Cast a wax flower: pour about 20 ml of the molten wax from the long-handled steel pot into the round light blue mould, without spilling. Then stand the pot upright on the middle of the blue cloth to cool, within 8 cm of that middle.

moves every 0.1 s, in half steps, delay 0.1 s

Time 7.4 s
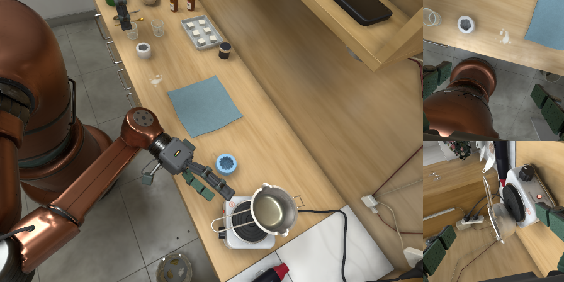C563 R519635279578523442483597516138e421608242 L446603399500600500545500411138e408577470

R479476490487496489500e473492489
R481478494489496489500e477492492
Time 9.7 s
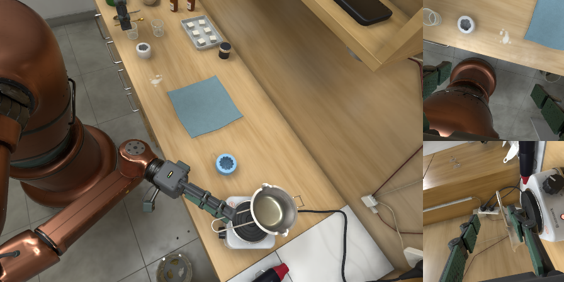C563 R522634269587500450500600500050e410615237 L446603399500600500545500411138e408577470

R532516481
R530516483
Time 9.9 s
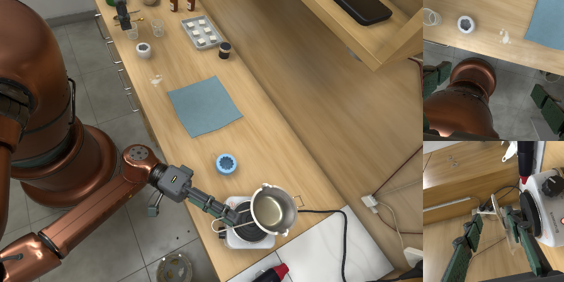C563 R525636267587500451500600500045e410617236 L446602399500600500545500411138e408577470

R526512485
R521508488500500500460
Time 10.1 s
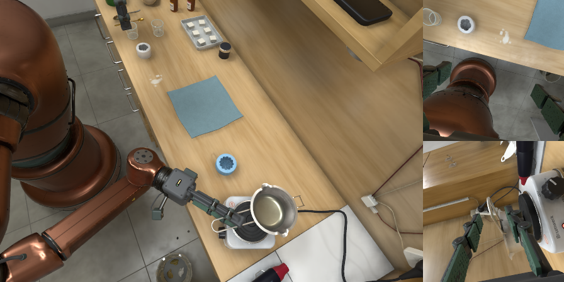C563 R527637266587500451500600500045e411617236 L446603399500600500545500411138e408577470

R515504491500500500460
R511502495500500500460
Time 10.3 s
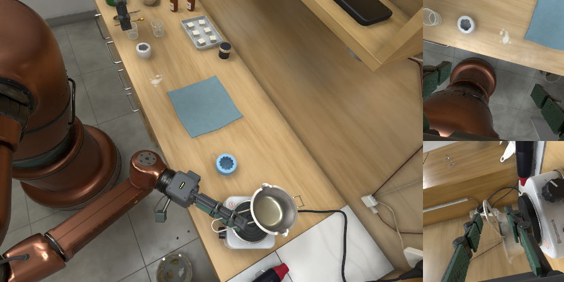C563 R529638265587500451500600500042e411617237 L446603399500600500545500411138e408577470

R504500496500500500461
hold
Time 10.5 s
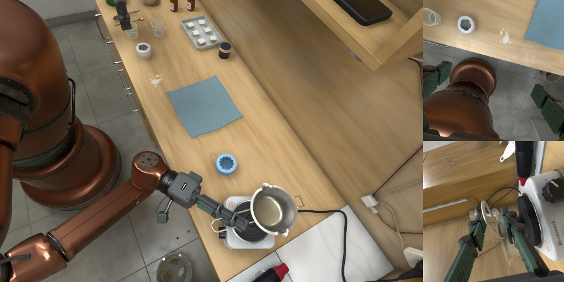C563 R530638264587500451500600500027e412617237 L446603399500600500545500411138e408577470

hold
hold
